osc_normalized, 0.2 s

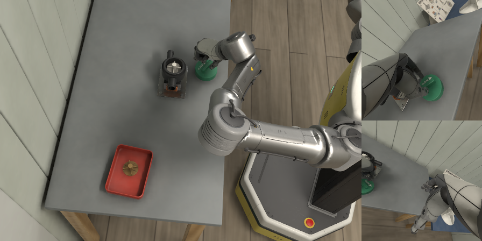R 533 -225 235, 0 0 -100, 100 0 0, 104, tips 9 -10 133, 25 112 135, 7 113 135, -11 113 131. L 571 8 62, 0 0 -100, -95 31 0, 16, tips 15 -28 134, 17 -74 135, 7 -47 80, -11 -43 71. Base. Camera 404 839 1245, 12 -44 -89, -92 -38 6

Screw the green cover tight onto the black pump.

[0.000, 0.000, 0.000, 0.000, 0.000, 0.000, -1.00, 0.000, 0.000, 0.000, 0.000, 0.000, 0.000, 0.000, 0.000, 0.000, 0.000, 0.000, 0.000, -0.007, 0.001, -0.071, 0.003, -0.012, 0.100, 0.81, 0.006, -0.019, 0.000, 0.001, 0.016, 0.000, 0.000, 0.000, 0.000, 0.000, 0.000, 0.000, 0.000, 0.000, 0.000]
